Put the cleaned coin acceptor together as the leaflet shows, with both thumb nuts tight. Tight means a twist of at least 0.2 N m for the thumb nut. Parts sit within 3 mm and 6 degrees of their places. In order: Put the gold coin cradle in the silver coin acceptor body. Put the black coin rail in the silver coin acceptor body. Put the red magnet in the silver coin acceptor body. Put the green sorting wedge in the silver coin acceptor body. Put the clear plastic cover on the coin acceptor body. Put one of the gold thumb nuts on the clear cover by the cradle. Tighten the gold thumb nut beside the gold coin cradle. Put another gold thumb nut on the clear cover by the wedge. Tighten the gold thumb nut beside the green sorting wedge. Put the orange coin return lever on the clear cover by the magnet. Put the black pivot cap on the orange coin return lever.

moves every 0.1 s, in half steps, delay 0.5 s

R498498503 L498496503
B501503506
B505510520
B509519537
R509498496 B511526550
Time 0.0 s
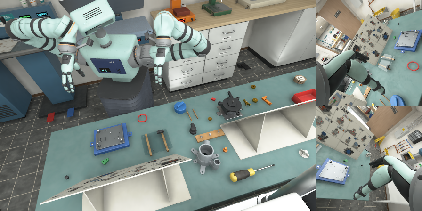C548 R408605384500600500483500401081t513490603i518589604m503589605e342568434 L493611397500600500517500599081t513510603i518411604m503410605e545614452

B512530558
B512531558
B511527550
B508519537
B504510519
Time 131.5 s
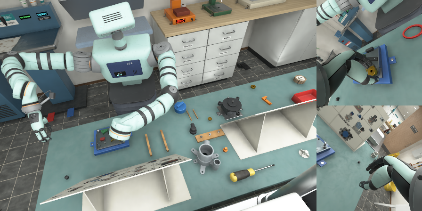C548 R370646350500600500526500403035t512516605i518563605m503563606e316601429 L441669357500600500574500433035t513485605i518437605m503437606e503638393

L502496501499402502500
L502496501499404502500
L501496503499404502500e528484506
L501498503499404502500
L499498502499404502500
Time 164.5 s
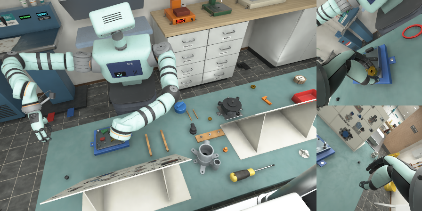C548 R370646350500600500526500403035t512516605i518563605m503563606e316601429 L441669357500600500573500432036t513485604i518437606m503437605e503637393

L501496503500428500500
L502498501500412500500
L502496501499404502500
L501496503499404502500
L501496503499404502500
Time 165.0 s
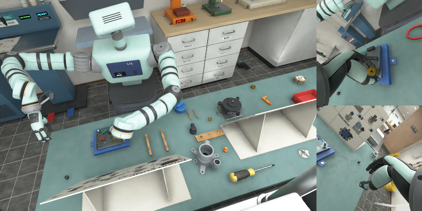C548 R370646350500600500526500403035t512516605i518563605m503563606e316601429 L441669357501600500585499447035t513485604i518437606m503437605e508639393

L499496502499404502500e525476507
L499496502499404502500
L501496503499404502500
L502496501500404500500
L502496501500402500500
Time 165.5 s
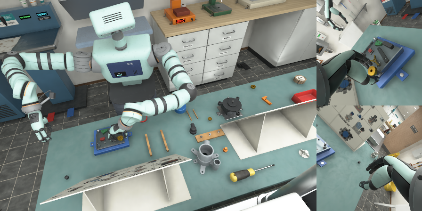C548 R370646350500600500526500403035t512516605i518563605m503563606e316601429 L441669357501600500594499533035t513485605i518437606m503437605e525638398

L502496501498402499500
L504496501499404497500
L503496503501404498500
L503496503501406498500
L503494503499418497500
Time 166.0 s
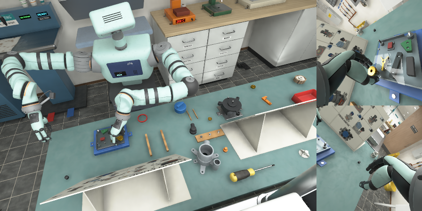C548 R370646350500600500526500403035t512516605i518563605m503563606e316601429 L441669357500600501531499595035t513485605i518437606m503437605e521627396

L503494503499436497500
L501496503501464498500
L501496503
hold
Lt500497500i500505500m500503500
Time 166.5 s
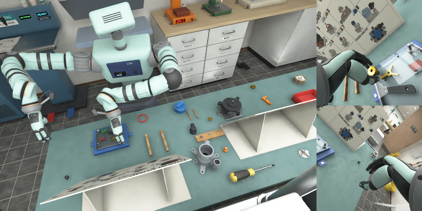C548 R370646350500600500526500403035t512516605i518563605m503563606e316601429 L441669356499600500447500585035t513485605i518437606m503437605e501612393

Lt500495500i500507500m500505500
Lt500495500i500507500m500505500
Lt500495500i500507500m500505500
Lt500496500i500507500m500505500
Lt500496500i500502499m500505500
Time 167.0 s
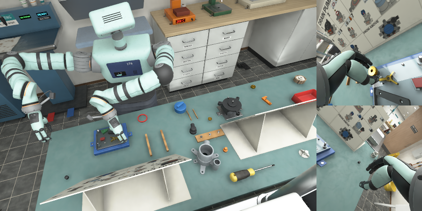C548 R370646350500600500526500403035t512516605i518563605m503563606e316601429 L441669356500600500434500575034t513484605i518438606m503438605e496608394

L503498503500504500500t500501500m500506500
L501498503500522500500m500506500
L501498503499544502500t500497499i500503499m500501499e545538493
L501498503499564502500t500490498i500507498m500502498
L499498502500580500500t501485496i500511497m500504497
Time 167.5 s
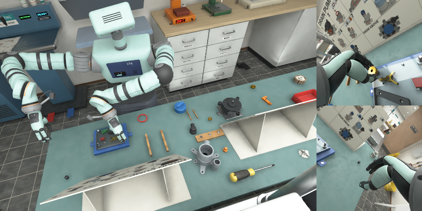C548 R370646350500600500526500403035t512516605i518563605m503563606e316601429 L441669356500600500434500575021t513479605i518446606m503446605e496608394

L499498504500586500500t501482495i499513496m501505498
L499496504499586502500
L499498504499586502500
L501498504500586500500t503484495
L501498504500586500500
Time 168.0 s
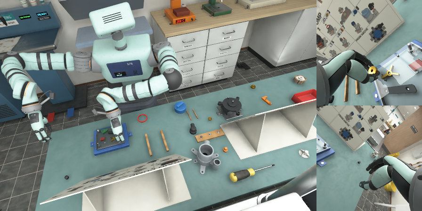C548 R370646350500600500526500403035t512516605i518563605m503563606e316601429 L441669356500600500476500597018t513478604i518446605m503448605e509618393

L501498504500586500500
L501498504500586500500
L501498504500586500500e497536503
L501498504500588500500
L501498504500588500500
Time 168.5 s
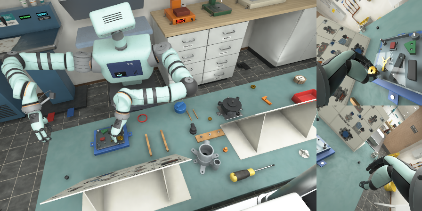C548 R370646350500600500526500403035t512516605i518563605m503563606e316601429 L441669356501600500561499579017t512477604i517446605m504448605e525632397

L501498504500586500500
L502498505500586500500
L502498505500586500500
L502498505500584500500
L502496505498572499500
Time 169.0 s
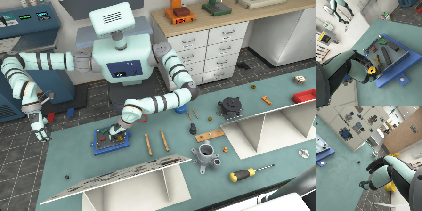C548 R370646350500600500526500403035t512516605i518563605m503563606e316601429 L441669356501600500599499516017t512477604i517446605m504448605e523639397

L502496505498556499500t504483495m500505498
L503496503498530499500
L503496503499510497500
hold
hold
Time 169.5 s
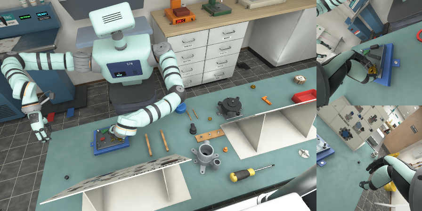C548 R370646350500600500526500403035t512516605i518563605m503563606e316601429 L441669356499600500582501443017t512478604i517447605m504448605e507638393

Lt501487497i500509497m500503499
Lt500496499i500503499m500501500
Lt500501500i500499500m500499500
Lt500501500i500499500m500499500
Lt500502500i500498500m500498500
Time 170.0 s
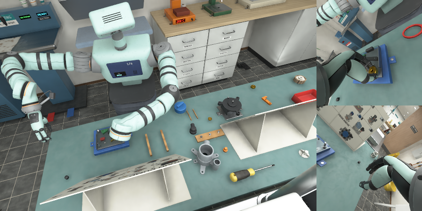C548 R370646350500600500526500403035t512516605i518563605m503563606e316601429 L441669356500600500573500432019t513479604i517446605m503448605e503636393

Lt500502500i500498500m500497500
Lt500505500i500494500m500492500
Lt500505500i500493500m500490500
Lt500503500m500493500
hold
L501498503500496500500
L501498504500476500500
L502496505500452500500
L503496503500430500500
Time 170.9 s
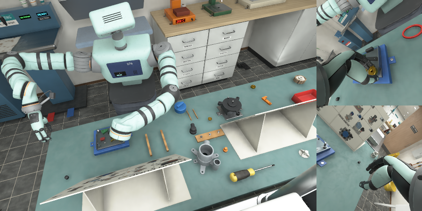C548 R370646350500600500526500403035t512516605i518563605m503563606e316601429 L441669356500600500573500432033t513484604i517438605m503438605e503636393

L501496503499414502500
L501496503499408502500
L501496503499408502500
L502498501499406502500
L502498501499406502500e529480508
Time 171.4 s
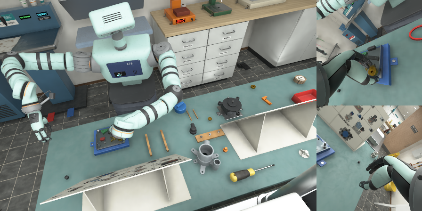C548 R370646350500600500526500403035t512516605i518563605m503563606e316601429 L441669357501600500588499453035t513485604i517437605m503437605e512639394

L502496501499408502500
L500496500500408500500
L500498500500406500500
L501496503499406502500
L503496503498408499500
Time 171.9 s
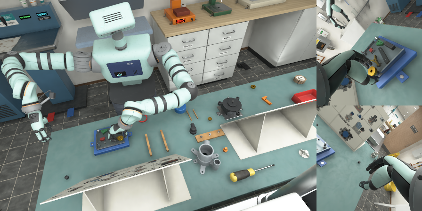C548 R370646350500600500526500403035t512516605i518563605m503563606e316601429 L441669357501600500592499538035t513485604i517437605m503437605e527636398

L502496501499406497500
L502496501501406498500
L501496503500410500500
L503496503500422500500
L503494503501440498500
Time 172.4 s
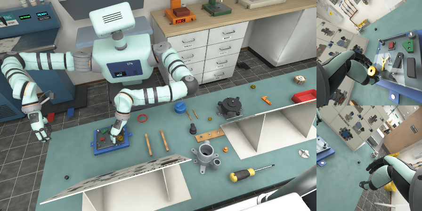C548 R370646350500600500526500403035t512516605i518563605m503563606e316601429 L441669357500600501529499596035t513485604i517437605m503437605e519625395

L503494503501466498500
hold
hold
L501498503t500496500i500503500m500503500
Lt500494500i500505500m500505500
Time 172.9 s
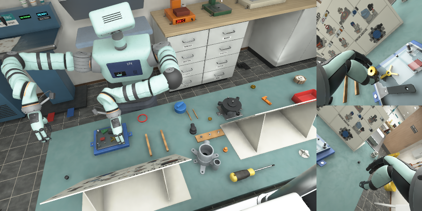C548 R370646350500600500526500403035t512516605i518563605m503563606e316601429 L441669356499600500451499587035t513485604i517437605m503437605e501611394

Li500505500m500505500
Lt500495500i500506500m500505500
Lt500496500i500506500m500505500
Lt500501500i500506500m500505500
Li500501500m500505500
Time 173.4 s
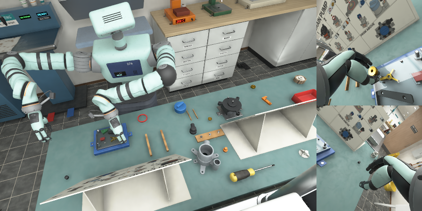C548 R370646350500600500526500403035t512516605i518563605m503563606e316601429 L441669356500600500443499582032t513483604i517438605m503438605e499610394

Lm500506500
Lt500490498i500507498m500502499
Lt502475492i499517494m501507496
Lt503467486i499522490m501510494
Lt503471488i499520492
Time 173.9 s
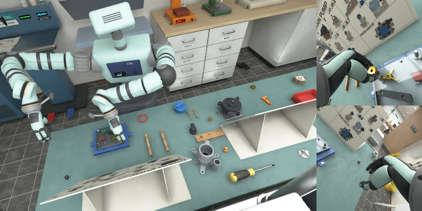C548 R370646350500600500526500403035t512516605i518563605m503563606e316601429 L441669356500600500443500582021t513480605i517445606m503446606e499610394

Lt503470487i498520491m500511495
Lt503470487i498520491
Lt503466484i501524489m500512495
Lt501463481i503527487m501512494
Lt501463480
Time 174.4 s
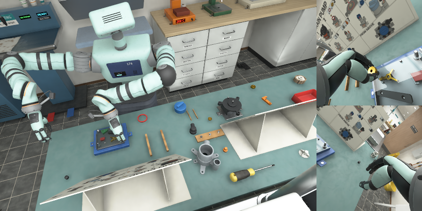C548 R370646350500600500526500403035t512516605i518563605m503563606e316601429 L441669356500600500443499582016t514477604i519448605m504447605e499610394

Lt500463480
hold
hold
L505496504500508500500
L505496504500516500500
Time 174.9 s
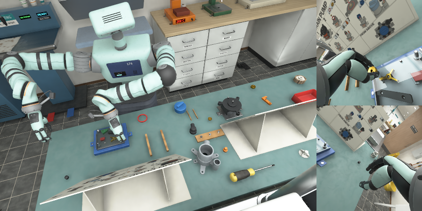C548 R370646350500600500526500403035t512516605i518563605m503563606e316601429 L441669356500600500443499582015t516476604i519448605m503449605e499610394

L507496505500526500500
L507496505500534500500
L505496504500540500500e539538497
L505496504500544500500
L505496504500546500500t499463480m501513494
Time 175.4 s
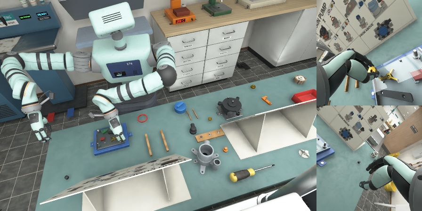C548 R370646350500600500526500403035t512516605i518563605m503563606e316601429 L441669356500600500448499585015t516476604i519448605m503448605e500611394

L505496504500546500500
L505496504498542499500
L506496502497538501500
L506496502499532502500
L506496502500524500500
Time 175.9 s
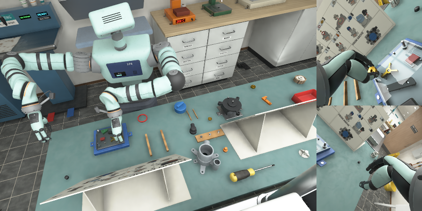C548 R370646350500600500526500403035t512516605i518563605m503563606e316601429 L441669356500600501487499599015t515476604i519448605m502448605e511619393

L506496500500514500500
hold
hold
hold
L506496500500510500500
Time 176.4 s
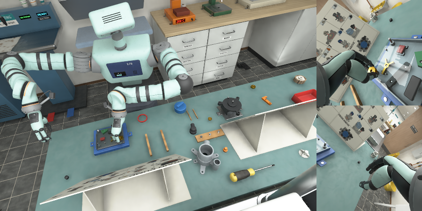C548 R370646350500600500526500403035t512516605i518563605m503563606e316601429 L440669357500600500515500599015t514476604i519448605m502448605e518625395

L504496499500522500500
L504496499500532500500
L504496499500542500500
L504496499500548500500
L504496499498548499500
L504496499498550499500
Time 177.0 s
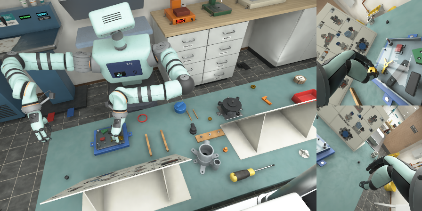C548 R370646350500600500526500403035t512516605i518563605m503563606e316601429 L440669357500600500523500597015t514476604i519449605m502448605e520627395

L504496499500550500500
L504496499499544502500
L504496499499538502500
L503496499500532500500t500463480m502514493
L503496499500526500500
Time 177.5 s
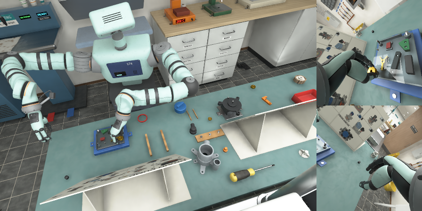C548 R370646350500600500526500403035t512516605i518563605m503563606e316601429 L440669357501600500564500577015t514476604i519449605m502448605e526632397

hold
hold
hold
L503496497500510500500
L503496497500522500500
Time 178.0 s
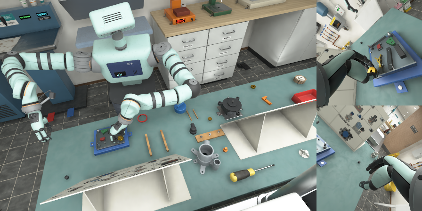C548 R370646350500600500526500403035t512516605i518563605m503563606e316601429 L441669357500600500586500552015t513476604i519449605m503447605e527636398

L503496497498532499500
L503496497498542499500t505463480i497523487
L503496497500548500500
L503496497500550500500
L501496498500550500500
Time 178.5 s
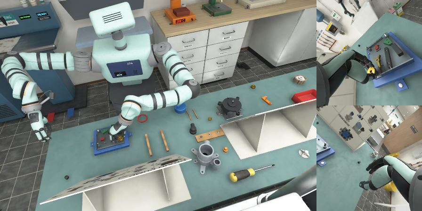C548 R370646350500600500526500403035t512516605i518563605m503563606e316601429 L441669357500600501589500546015t510476604i519450605m504447605e527637398

L501496498500550500500
L501496498497546501500
L501496498497538501500
L501496498500530500500t506462480
L499494497500524500500
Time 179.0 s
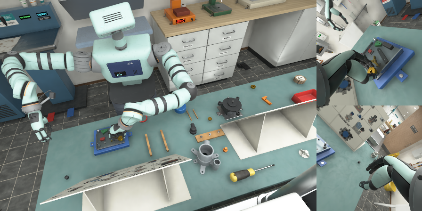C548 R370646350500600500526500403035t512516605i518563605m503563606e316601429 L441669357500600501600500506015t511476604i519450605m504447605e521639397

L499494497500514500500
hold
L500496500498502499500
hold
L500494500500502500500
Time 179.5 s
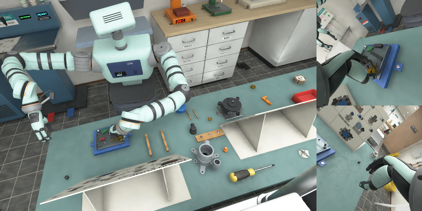C548 R370646350500600500526500403035t512516605i518563605m503563606e316601429 L441669357500600500595500470015t512476604i519450605m504447605e515639395

L500494500500514500500
L498496499500526500500
L498496499500536500500
L499494502499542502500
L497496501497538501500
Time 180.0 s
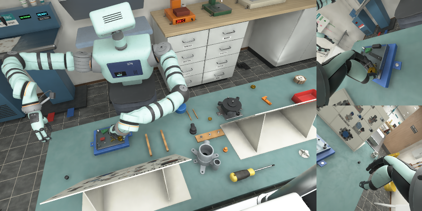C548 R370646350500600500526500403035t512516605i518563605m503563606e316601429 L441669357500600500594500465015t513476604i519450605m504447605e514639394

L497496501498530499500
L499494502500518500500
hold
L497496501
hold
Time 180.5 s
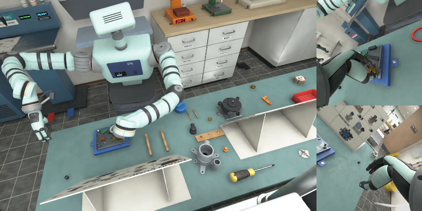C548 R370646350500600500526500403035t512516605i518563605m503563606e316601429 L441669357500600500580500440015t514477604i519450605m504448605e506637393

Lt502470487i497519491m500510496
Lt500489497i499507498m500503499
Lt500501500i499499500m500499500
Lt500501500i498498500
Lt500501500i499498500m500498500
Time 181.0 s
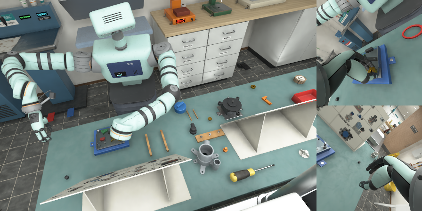C548 R370646350500600500526500403035t512516605i518563605m503563606e316601429 L441669357500600500573500432015t514477604i519450605m504448605e503636393

Lt500501500i499498500m500498500
L501496503t499504499i499494500m500494500
Lt498507499i499489500m500492500
Lt498505500i499491500m500493500
Lt499502500i499495500
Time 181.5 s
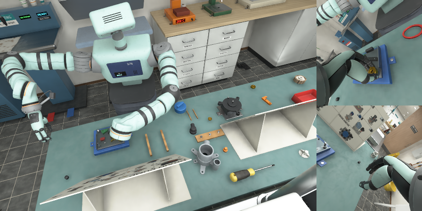C548 R370646350500600500526500403035t512516605i518563605m503563606e316601429 L441669357500600500573500432020t515480605i520448605m503447605e503636392

L503498503500496500500t499499500
L503498503500474500500
L504498501500448500500
L504498501500424500500
L502496501500408500500
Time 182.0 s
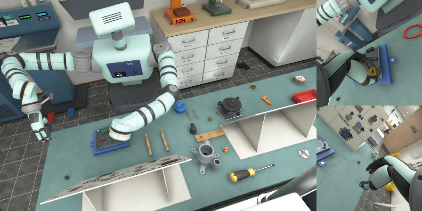C548 R370646350500600500526500403035t512516605i518563605m503563606e316601429 L441669357500600500573500432036t513486604i518437605m503438605e503636392

L502496501499402502500
L502496501497400501500
L501496503499398502500
L501496503499402502500
L501496503499418502500
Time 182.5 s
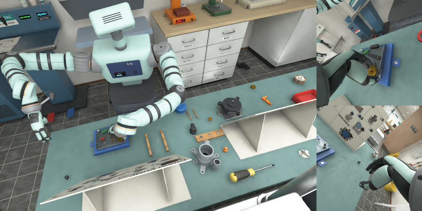C548 R370646350500600500526500403035t512516605i518563605m503563606e316601429 L441669356501600500596499472035t513485604i518437605m503437605e517639395

L501496503499436502500
L502496501499464502500
hold
L501498503500498500500
Lt500497500i500502500m500503500
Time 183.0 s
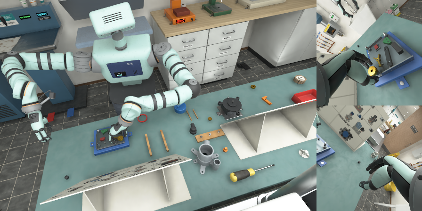C548 R370646350500600500526500403035t512516605i518563605m503563606e316601429 L441669356501600500576499565035t513485604i518437605m503437605e527632398

Lt500495500i500504500m500505500
Li500504500m500505500
Lt500496500i500504500m500505500
Li500504500m500505500
Lt500497500i500504500m500505500
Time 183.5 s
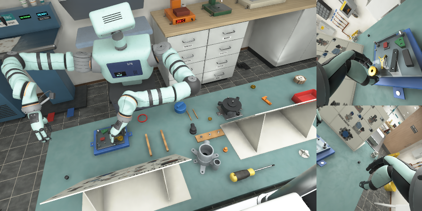C548 R370646350500600500526500403035t512516605i518563605m503563606e316601429 L441669356500600500564500577035t513485604i518437605m503437605e526630398

Lt500502500i500504500m500505500
Li500504500m500501500
Li500505500
Lt501485497i499508498m500506498
L503496503t503470489i499517492m500511495
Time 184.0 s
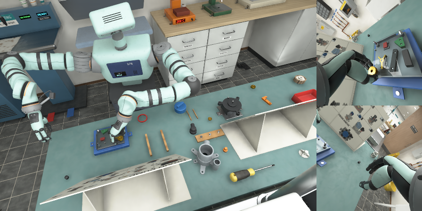C548 R370646350500600500526500403035t512516605i518563605m503563606e316601429 L441669356500600500564500577023t513480604i518443605m503445605e526630398

Lt505461481i498524487m501515493
Lt503468486i498520490m501512494
Lt502474490i498515493m501510495
Li495513495
L501496503500502500500
L502496501500508500500t506471487i495516493m500512495
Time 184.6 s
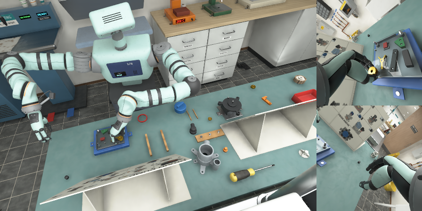C548 R370646350500600500526500403035t512516605i518563605m503563606e316601429 L441669356500600500564500577017t513477604i519448605m503448605e526630398

L502496501500516500500t507467484i496520490m501514493
L502496501500524500500t507464481i497523488m501515493
L504496501500528500500
L502498501500532500500m501514493
L501498503500536500500
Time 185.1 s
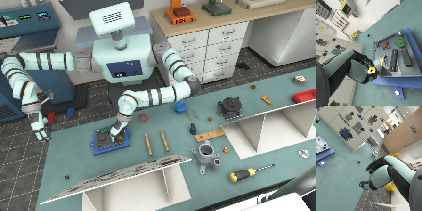C548 R370646350500600500526500403035t512516605i518563605m503563606e316601429 L441669357500600500565500576016t511476604i520449605m503448605e527630398

L501496503499536502500
L501496503499532502500t502467484i498522489m502512494
L499496502500526500500t500474489i498517493m502509496
L499496502500520500500t500472487i498519491m502510495
Lt500468484i499521490m502512494
